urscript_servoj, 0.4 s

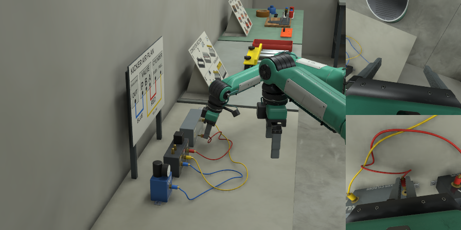R joints 88 60 -94 102 -104 76 -125, 629 -361 53, 25 -4 -97, 19 98 1, 13. L joints 137 58 -106 113 -59 103 -125, 455 298 346, 0 0 -100, 0 100 0, 110. Torso joints 601. Base. Camera 632 1483 936, 7 -92 -39, -100 -7 -2
servoj([1.5412, 1.0430, -1.6475, 1.7799, -1.8137, 1.3191, -2.1778]) # right
rq_move(226) # right
servoj([2.3864, 1.0173, -1.8521, 1.9691, -1.0213, 1.7970, -2.1859]) # left
rq_move(0) # left
set_torso([0.601])
set_base([0.000, 0.000, 0.0000])

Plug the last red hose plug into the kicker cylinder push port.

servoj([1.5395, 1.0317, -1.6442, 1.7460, -1.8068, 1.3163, -2.2011]) # right
rq_move(255) # right
set_base([0.000, 0.000, -0.0002])
